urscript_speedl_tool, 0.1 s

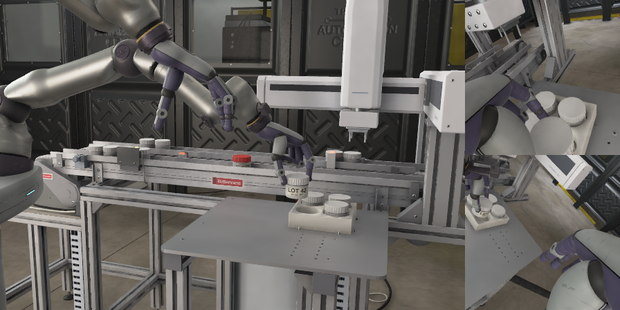R -71 98 851, 0 100 0, 100 0 9, 106, tips 16 -12 136, 28 115 137, 6 116 138, -18 116 134. L 158 259 1115, 18 94 -28, -88 2 -48, 23, tips 15 -17 137, 25 -82 138, 5 -32 78, -11 -28 70. Camera 378, 0 18 98, 100 -1 0

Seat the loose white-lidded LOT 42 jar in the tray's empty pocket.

speedl(in_tool([0.000, 0.000, 0.000, 0.00, 0.00, 0.00]), a=5) # right
rq_move(0) # right
set_thumb([0.000, 0.000, 0.000]) # right
set_index([0.000, 0.000, 0.000]) # right
set_middle([0.000, 0.000, 0.000]) # right
set_ring([0.000, 0.000, 0.000]) # right
speedl(in_tool([-0.002, -0.064, 0.071, 0.00, 0.00, 0.00]), a=5) # left
rq_move(235) # left
set_thumb([0.000, 0.000, 0.000]) # left
set_index([0.000, 0.000, 0.000]) # left
set_middle([0.000, 0.000, 0.000]) # left
set_ring([0.000, 0.000, 0.000]) # left
